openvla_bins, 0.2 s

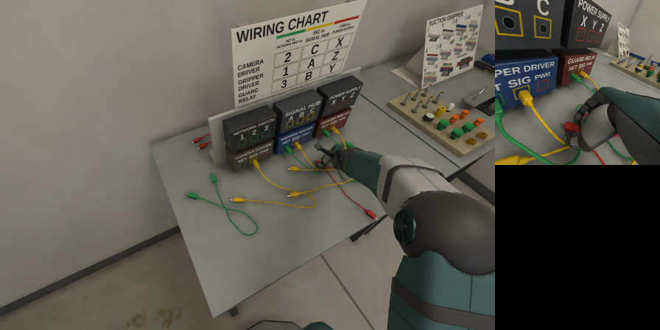R 271 -12 850, -35 36 86, 65 -57 50, 16, tips 15 25 124, 15 69 125, 6 44 74. Base. Head 63 53. Camera 692, 0 -61 -80

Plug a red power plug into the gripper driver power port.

129 130 129 128 128 128 44 128 128 128 128 128 128 128 128 128 128 128 128 128 128
